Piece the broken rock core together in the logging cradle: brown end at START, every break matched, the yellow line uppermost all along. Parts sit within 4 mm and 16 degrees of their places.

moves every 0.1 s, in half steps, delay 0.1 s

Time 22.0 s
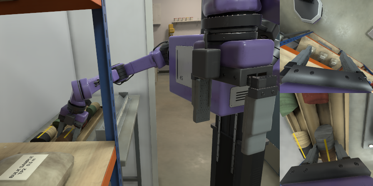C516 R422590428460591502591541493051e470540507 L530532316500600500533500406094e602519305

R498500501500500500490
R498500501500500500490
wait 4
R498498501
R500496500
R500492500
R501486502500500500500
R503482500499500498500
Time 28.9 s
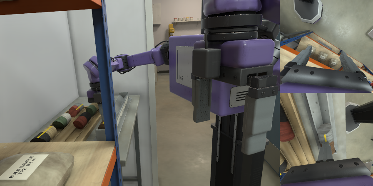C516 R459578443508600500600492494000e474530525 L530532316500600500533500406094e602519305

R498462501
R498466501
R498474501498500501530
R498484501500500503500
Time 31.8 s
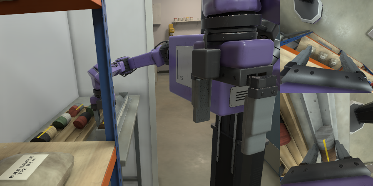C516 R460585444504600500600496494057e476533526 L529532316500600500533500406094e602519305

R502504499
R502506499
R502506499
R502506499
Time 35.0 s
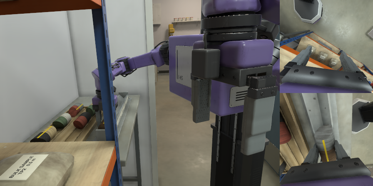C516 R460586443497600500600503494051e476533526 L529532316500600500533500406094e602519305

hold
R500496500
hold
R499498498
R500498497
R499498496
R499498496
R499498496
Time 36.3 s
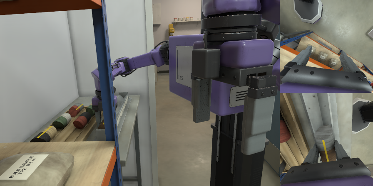C516 R460586442497600500600503494051e475534525 L529532316500600500533500406094e602519305

R499498496
hold
R499498496
R499498496
R499498496
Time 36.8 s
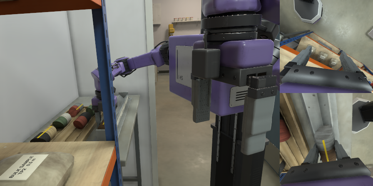C516 R460586441497600500600503494051e475534524 L529532316500600500533500406094e602519305

hold
R500500500
hold
hold
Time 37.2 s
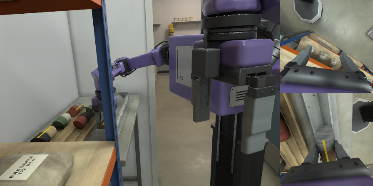C516 R460586441497600500600503494051e475534524 L529532316500600500533500406094e602519305

hold
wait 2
R499498498500500500515
R499498498500500500509
hold
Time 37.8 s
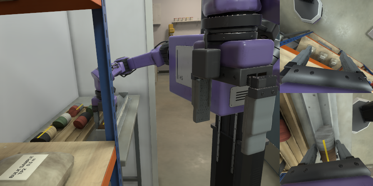C516 R460586441497600500600503494066e475534524 L529532316500600500533500406094e602519305

hold
hold
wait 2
R500488500
R501474502
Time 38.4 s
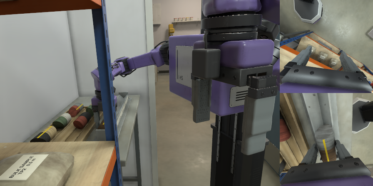C516 R460586441497600500600503494060e475533524 L529532316500600500533500406094e602519305

R496456508
R489444518500500503500
R476438538500500507500
R464442558500500510500e523472547
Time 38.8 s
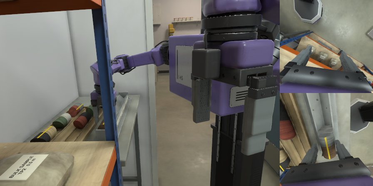C516 R458578444495600500600505494060e475529526 L529532316500600500533500406094e602519305

R453452571501500514500e532478556
R448462580502502516500e538484557
R443472584502502516500
R441480588502502516500
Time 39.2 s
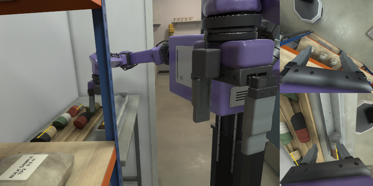C516 R452571454488599500599512494060e479526533 L529532316500600500533500406094e602519305

R441488588500500517500
R439492589502500519500
R439496589502500519500
R438498587500502517500
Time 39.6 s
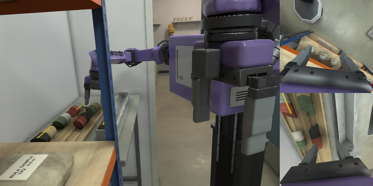C516 R442569468479598501598521493060e487523543 L529532316500600500533500406094e602519305

R437500586500502517500
R436500584500500517500
R437504583500500517500
R439508582502500516500
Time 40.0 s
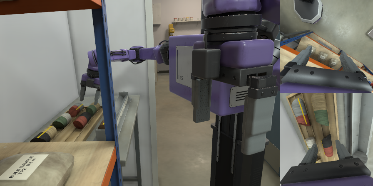C516 R432569481470595501595530493060e495520550 L529532316500600500533500406094e602519305

R440512583502500516500
R438518584502502516500
R436522584500502517500
R435526580500502517500
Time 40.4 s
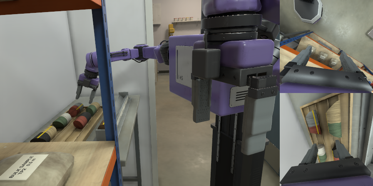C516 R423572495462593502592538493060e501518554 L529532316500600500533500406094e602519305

R436534574499500516500
R438542567501500514500
R444550552
R452552539
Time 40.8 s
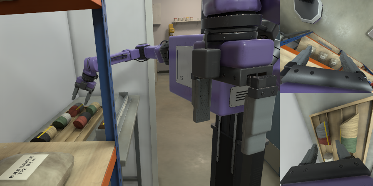C516 R412577507455589503589545493060e504518555 L529532316500600500533500406094e602519305

R464548522
R474540512
R485530504
R492520499
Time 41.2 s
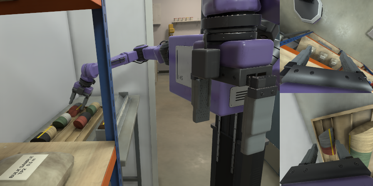C516 R406585511454589503588546493060e501520554 L529532316500600500533500406094e602519305

R494510499
hold
R499502498
hold
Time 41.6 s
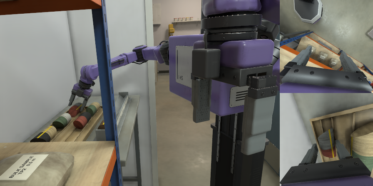C516 R406587511454588503588547493060e501520553 L529532316500600500533500406094e602519305

hold
R499504496500500500497
R496510495
R496514495
R495514496
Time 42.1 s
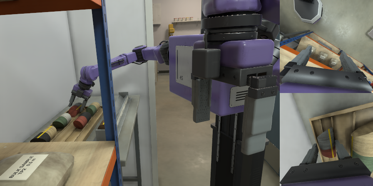C516 R405588510454589503588547493057e500521553 L529532316500600500533500406094e602519305

R494512499
R496510501
R496508501
hold
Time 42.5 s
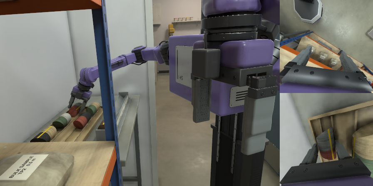C516 R404590510454589503588547493057e499521552 L529532316500600500533500406094e602519305

hold
hold
R500502500500500500488
hold
R500500500
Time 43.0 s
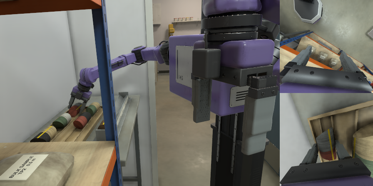C516 R404590510454589503588546493050e499522552 L530532316500600500533500406094e602519305

hold
R500500500498500501492
hold
hold
hold
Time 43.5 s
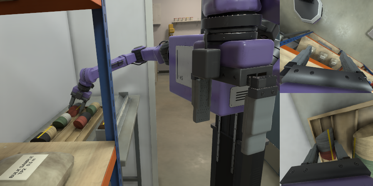C516 R404590510454589503588547493051e499522552 L529532316500600500533500406094e602519305

hold
R500498500500500497500
R500498500500500487500
R500496500499500476500
R500496500497500467500
R502496499498500461500
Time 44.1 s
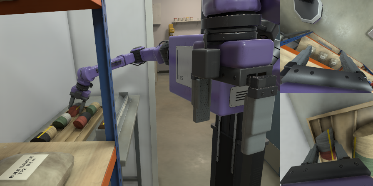C516 R404590510463593502593537492051e496522550 L529532316500600500533500406094e602519305

R502496499497500460500
R502496499499500458500
R502496499499500458500
R502494499499500458500
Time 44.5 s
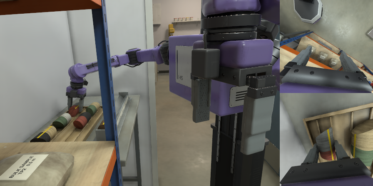C516 R405590510483599501598517492051e490524546 L529532316500600500533500406094e602519305

R500494500500500460500
R500494500500500460500
R499496498498500461500
R500496497498500461500
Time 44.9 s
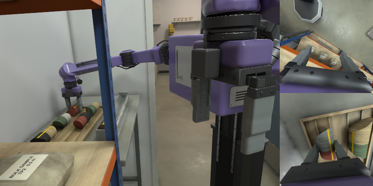C516 R405590510506600500600494492051e482525537 L529532316500600500533500406094e602519305

R502500499499500473500e462514443
hold
R503502500501500494500
hold
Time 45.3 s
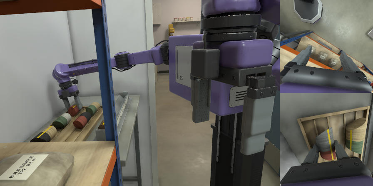C516 R405590510521598499598479492051e475526528 L529532316500600500533500406094e602519305

hold
hold
R500498500
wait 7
R500496500500500500514
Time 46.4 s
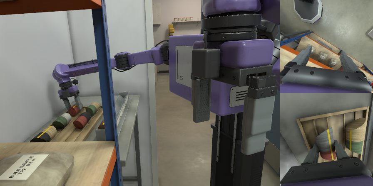C516 R405590510521598499597479492051e475527528 L529532316500600500533500406094e602519305

R500500500500500500509
hold
R500504500500500507500
R497504500502500519500
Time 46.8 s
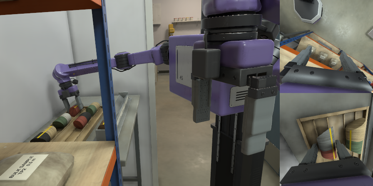C516 R405590510521598499597479492060e475527528 L529532316500600500533500406094e602519305

R497504500503500530500
R498502501502500536500
R500502500502500539500
R500502500500500540500
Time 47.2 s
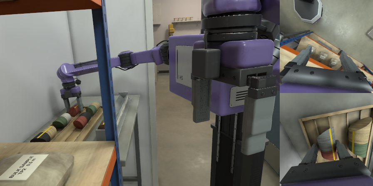C516 R405590510505600501600495492060e480526535 L529532316500600500533500406094e602519305

R497502500500500540500
R497502500500500540497
R497500500500500540500
R497500500502500539500
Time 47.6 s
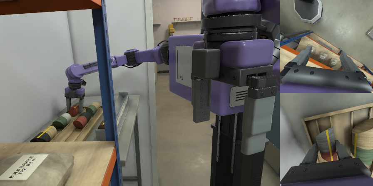C516 R404591510483599502598517492057e488524543 L529532316500600500533500406094e602519305

R499502498501500532500
R499502498500500520500
hold
R500500500499500506500
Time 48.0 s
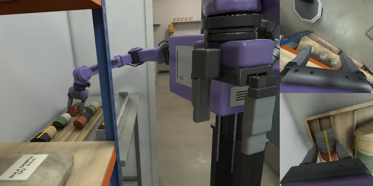C516 R404591510467594502594533492057e494523549 L529532316500600500533500406094e602519305

hold
hold
hold
hold
R503500500502500509500
